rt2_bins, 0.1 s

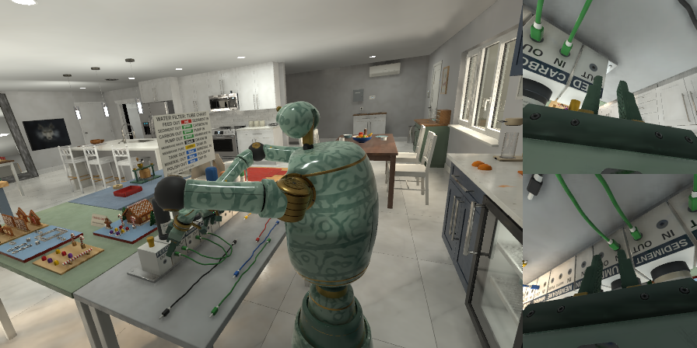R 573 1 127, 46 -20 -86, 41 91 1, 24. L 574 249 130, 46 19 -86, -40 92 -1, 24. Base. Camera -145 850 654, 42 -86 -27, -91 -42 -8

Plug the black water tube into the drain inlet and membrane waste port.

0 124 125 128 128 128 116 200 123 136 128 128 128 141 199 128 128 128
